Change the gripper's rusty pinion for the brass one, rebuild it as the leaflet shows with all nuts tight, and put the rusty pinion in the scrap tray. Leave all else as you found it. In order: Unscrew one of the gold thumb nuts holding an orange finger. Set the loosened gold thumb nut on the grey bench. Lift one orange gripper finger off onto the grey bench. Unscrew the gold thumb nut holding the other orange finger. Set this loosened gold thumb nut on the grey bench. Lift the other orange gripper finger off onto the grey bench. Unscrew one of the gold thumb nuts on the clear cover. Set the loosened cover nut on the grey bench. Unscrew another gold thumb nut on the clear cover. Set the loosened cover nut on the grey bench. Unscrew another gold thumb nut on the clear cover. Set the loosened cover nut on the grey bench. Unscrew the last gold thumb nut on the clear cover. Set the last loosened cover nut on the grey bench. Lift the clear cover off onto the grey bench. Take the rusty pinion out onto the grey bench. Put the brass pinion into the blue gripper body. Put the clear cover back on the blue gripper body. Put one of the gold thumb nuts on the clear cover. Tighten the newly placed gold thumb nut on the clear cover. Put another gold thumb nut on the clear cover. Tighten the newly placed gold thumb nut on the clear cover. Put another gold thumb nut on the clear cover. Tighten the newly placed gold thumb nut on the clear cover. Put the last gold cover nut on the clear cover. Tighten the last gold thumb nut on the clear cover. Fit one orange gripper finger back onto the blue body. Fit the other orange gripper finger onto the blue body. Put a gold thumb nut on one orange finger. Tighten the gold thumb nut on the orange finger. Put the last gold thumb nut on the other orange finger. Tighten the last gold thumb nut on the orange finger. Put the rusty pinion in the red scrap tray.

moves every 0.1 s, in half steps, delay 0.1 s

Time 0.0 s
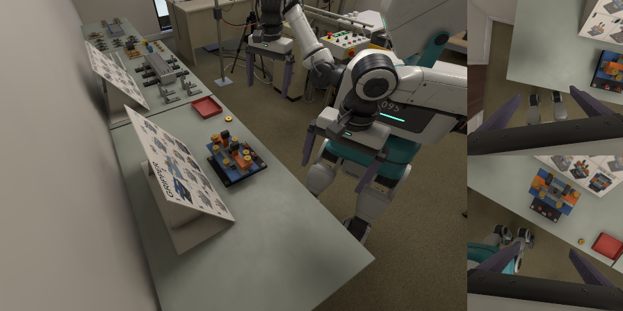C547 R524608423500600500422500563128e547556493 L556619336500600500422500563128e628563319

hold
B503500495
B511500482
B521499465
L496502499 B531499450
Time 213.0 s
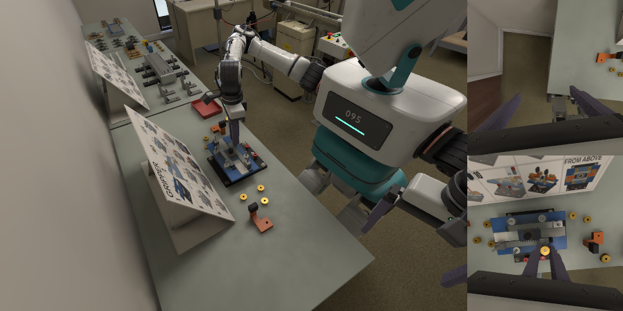C547 R494645401500600500445500584023e504583475 L575617287500600500430500571128e641577265

R500500500500392500500
R500500502500392500500e498506502
R500500502500392500500
R500500502500392500500
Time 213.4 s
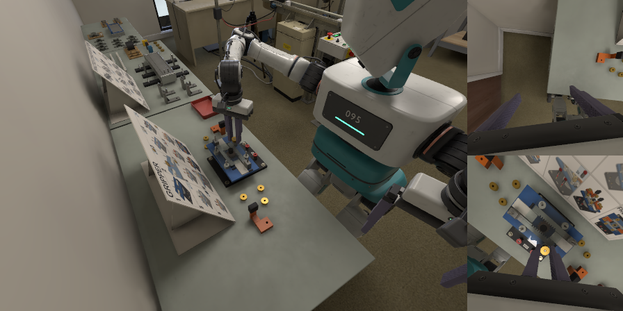C547 R494645401500600500404500527023e503585475 L575617287500600500430500571128e641577265

R500500502500392500500e498508502
R500500502500392500500
R500500502500392500500
R500500502500392500500e500506502
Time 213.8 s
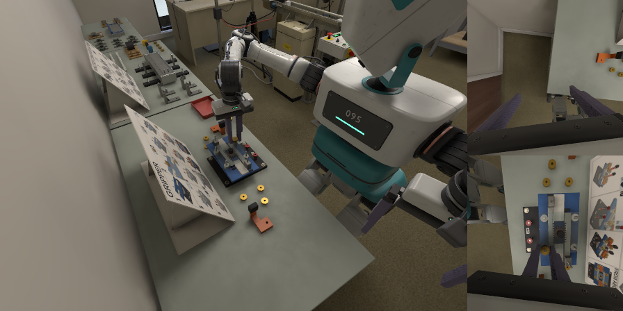C547 R494645401500600500415500448023e502587475 L575617287500600500430500571128e641577265

R498500502500392500500
R498500502500394500500
R498500500500394500500e498506502
R498500500500392500500
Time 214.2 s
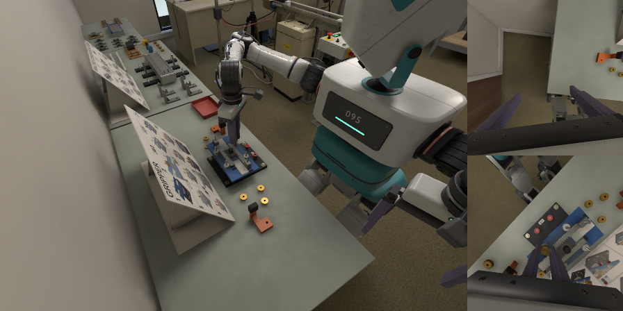C547 R494645401500600500479500402023e502588475 L575617287500600500430500571128e641577265

R498500500500392500500
R498500500500392500500e500502502
R498500500500392500500
R498500500500392500500
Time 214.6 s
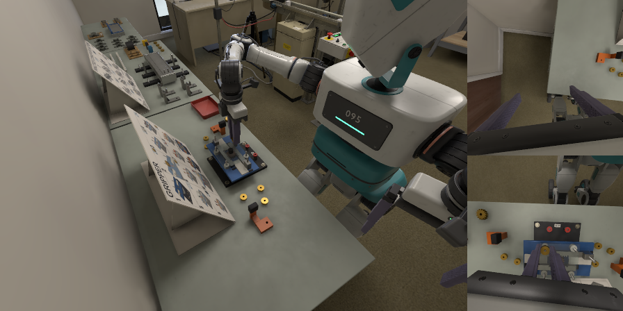C547 R494645401500600500557500418023e502589475 L575617287500600500430500571128e641577265

R498500500498416500510
R498500500498460500506
R500500500500490500500
hold
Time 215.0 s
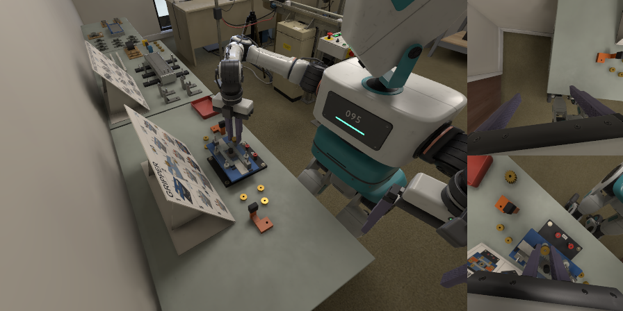C547 R494645401500600500589500455023e501591475 L575617287500600500430500571128e641577265

hold
hold
R500500498500528500500
R500500498500574500500e502492502
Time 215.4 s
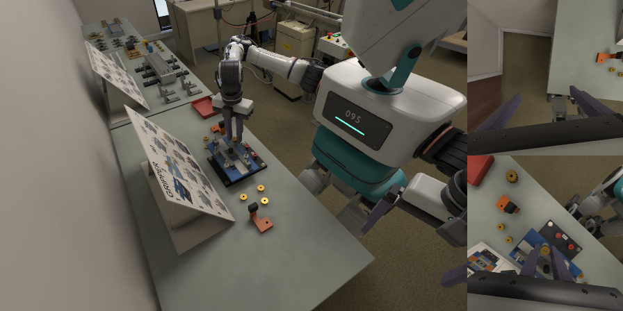C547 R494645401500600500588500452029e501591475 L575617287500600500430500571128e641577265

R500500500500606500500
R500500502500616500500e504490502
R500500500500618500500
R500500500500618500500
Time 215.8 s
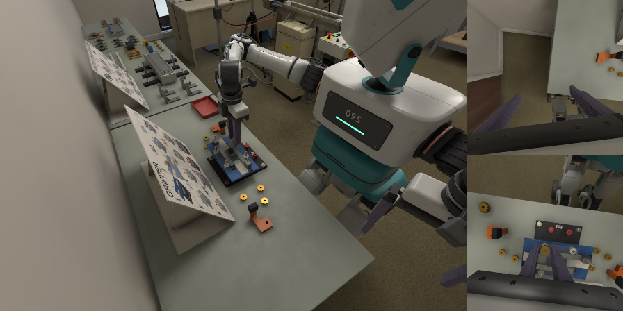C547 R494645401500600500528500404029e502589475 L575617287500600500430500571128e641577265

R500500500500616500500e504488500
R500500500500616500500
R500500500500618500500
R500502500500618500500e502492500
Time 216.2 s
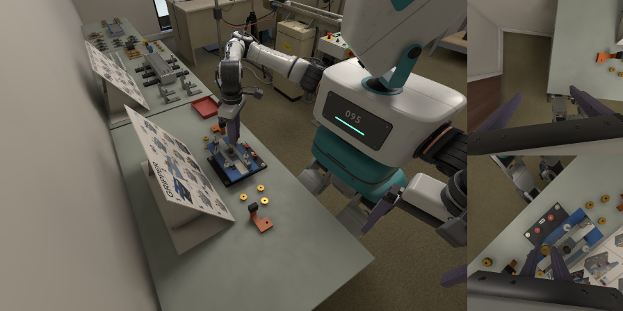C547 R494645401500600500435500424029e503587475 L575617287500600500430500571128e641577265

R500500500500616500500
R500500500500616500500
R500500500500618498500e504488500
R500500500500618498500
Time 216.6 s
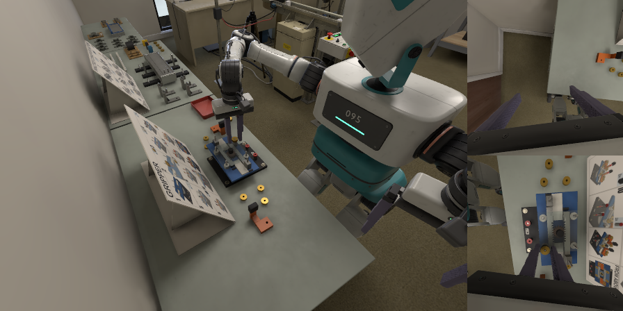C547 R494645401500600500400500492029e503585475 L575617287500600500430500571128e641577265

R500498500500616500500
R500500500500616500500e504490500
R500500500500618500500
R500500500500618500500
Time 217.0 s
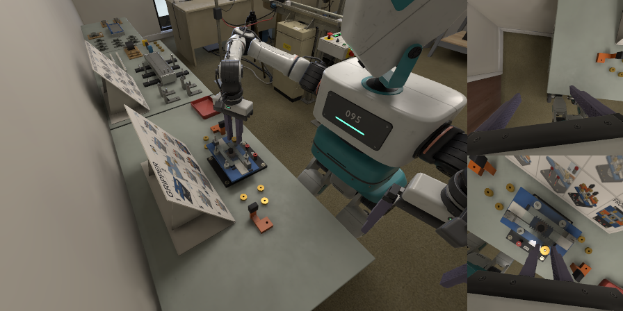C547 R494645401500600500431500572029e504583475 L575617287500600500430500571128e641577265

R500500500500616500500e504488500
R500500500500616498500
R500500500500618500500
R500502500500618500500e504488498
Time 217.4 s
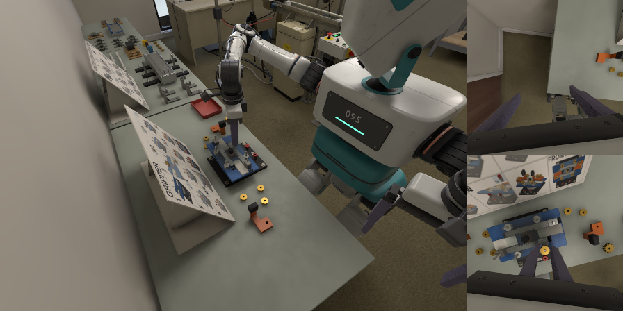C547 R494645401500600500524500597029e504581475 L575617287500600500430500571128e641577265

R500500500498616500500
R500498500498616500500e506488500
R500500500500590500500
R500500500500544500500
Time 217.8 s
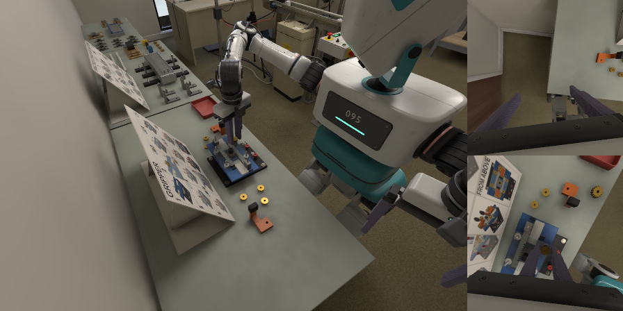C547 R494645401500600500583500555029e506579475 L575617287500600500430500571128e641577265

hold
hold
hold
R500500500500500500471
hold
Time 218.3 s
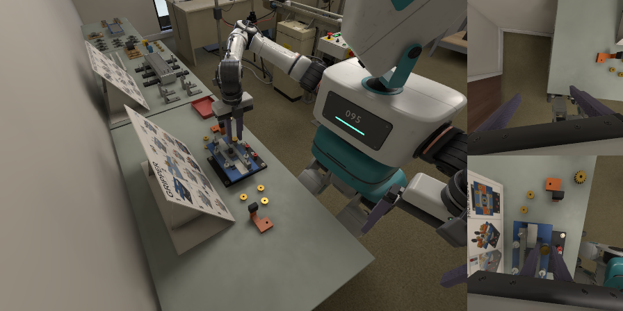C547 R494645401500600500589500546029e506579475 L575617287500600500430500571128e641577265

hold
hold
hold
hold
R500500500500476500500
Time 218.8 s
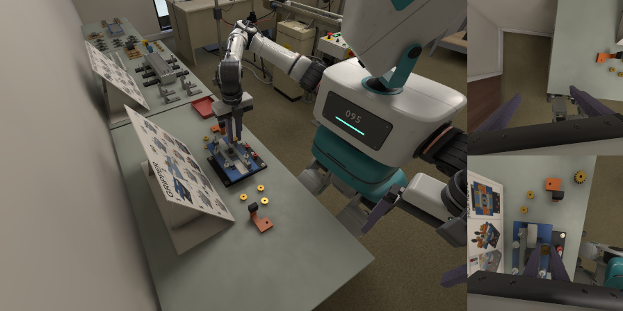C547 R494645401500600500589500546021e506579475 L575617287500600500430500571128e641577265

R500500500500432500500
R500500500500402500500e498506500
R500500500500394500500
R500500500500392500500
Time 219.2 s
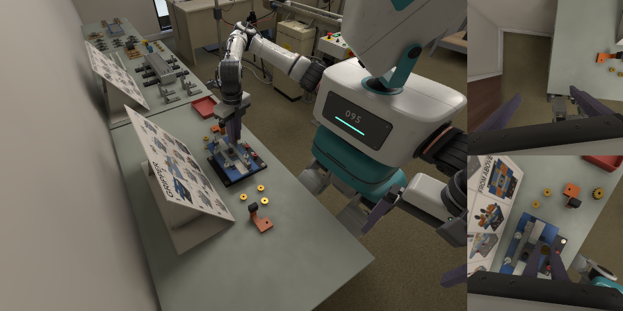C547 R494645401500600500553500585021e505580475 L575617287500600500430500571128e641577265

R500500500500392500500e496508500
R500500500500392500500
R500500500500392500500
R500500500500392500500e498506500
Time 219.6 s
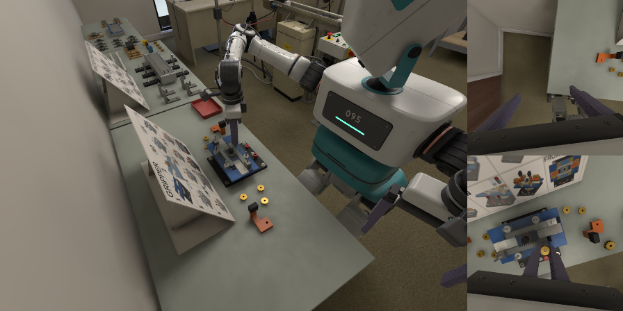C547 R494645401500600500474500597021e504583475 L575617287500600500430500571128e641577265

R500500500500392502500
R500500500500392502500
R500500500500392500500
R500500500500392500500e498506500
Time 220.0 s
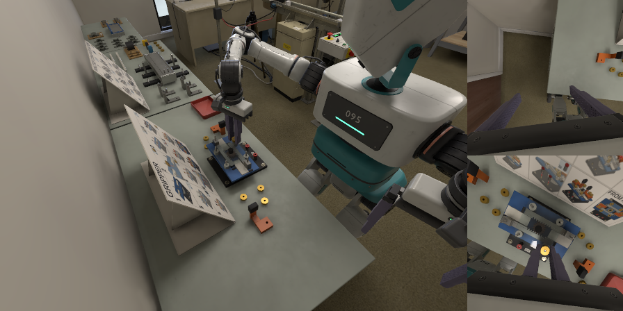C547 R494645401500600500407500538021e503585475 L575617287500600500430500571128e641577265

R500500500500392500500
R500500500500392500500
R500500500500392500500e498506502
R500500500500392500500
